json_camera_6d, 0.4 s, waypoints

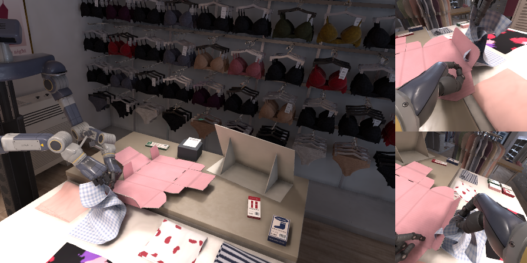R -372 205 1130, 15 75 64, 89 18 -43, 0, tips 10 33 125, 22 43 123, 7 50 126, -10 42 56, -22 42 51. L -437 258 1316, -32 94 -9, -82 -23 52, 0, tips 33 -78 95, 28 -106 122, 5 -41 64, -10 -37 59, -22 -37 54. Base. Camera 820, 7 -91 -41
{"right": {"position": [-0.372, 0.205, 1.130], "rotation": [0.437, -0.634, 0.638, 0.886, 0.181, -0.427], "gripper": 0.000, "thumb": [0.010, 0.033, 0.125], "index": [0.022, 0.043, 0.123], "middle": [0.007, 0.050, 0.126], "ring": [-0.010, 0.042, 0.056], "little": [-0.022, 0.042, 0.051]}, "left": {"position": [-0.437, 0.258, 1.316], "rotation": [-0.474, -0.240, -0.847, -0.821, -0.227, 0.524], "gripper": 0.000, "thumb": [0.033, -0.078, 0.095], "index": [0.028, -0.106, 0.122], "middle": [0.005, -0.041, 0.064], "ring": [-0.010, -0.037, 0.059], "little": [-0.022, -0.037, 0.054]}, "base": [0.000, 0.000, 0.000]}

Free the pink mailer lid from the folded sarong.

{"right": {"position": [-0.372, 0.203, 1.128], "rotation": [0.439, -0.634, 0.636, 0.885, 0.184, -0.427], "gripper": 0.000, "thumb": [0.018, 0.068, 0.111], "index": [0.019, 0.034, 0.118], "middle": [0.005, 0.033, 0.116], "ring": [-0.010, 0.042, 0.056], "little": [-0.021, 0.041, 0.051]}, "left": {"position": [-0.440, 0.265, 1.320], "rotation": [-0.460, -0.228, -0.858, -0.821, -0.259, 0.509], "gripper": 0.000, "thumb": [0.032, -0.078, 0.094], "index": [0.023, -0.102, 0.124], "middle": [0.005, -0.041, 0.064], "ring": [-0.010, -0.038, 0.059], "little": [-0.022, -0.038, 0.055]}, "base": [0.000, 0.000, 0.000]}
